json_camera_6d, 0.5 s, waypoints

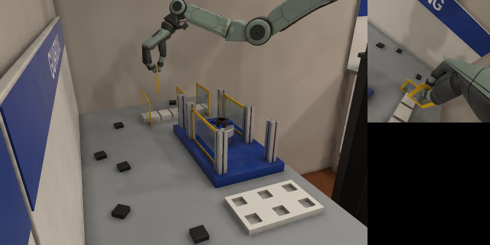R -119 -233 1245, 4 91 41, -94 17 -29, 0, tips 20 46 149, 27 65 150, 5 64 150, -16 62 146. Base. Camera 532, -4 -91 -41
{"arm": {"position": [-0.119, -0.233, 1.245], "rotation": [0.332, 0.377, -0.865, -0.942, 0.168, -0.289], "gripper": 0.000, "thumb": [0.020, 0.046, 0.149], "index": [0.027, 0.065, 0.150], "middle": [0.005, 0.064, 0.150], "ring": [-0.016, 0.062, 0.146]}, "base": [0.000, 0.000, 0.000]}

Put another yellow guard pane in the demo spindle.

{"arm": {"position": [-0.088, -0.269, 1.164], "rotation": [0.348, 0.376, -0.859, -0.937, 0.171, -0.305], "gripper": 0.000, "thumb": [0.021, 0.060, 0.144], "index": [0.027, 0.057, 0.147], "middle": [0.005, 0.061, 0.149], "ring": [-0.016, 0.061, 0.145]}, "base": [0.000, 0.000, 0.000]}
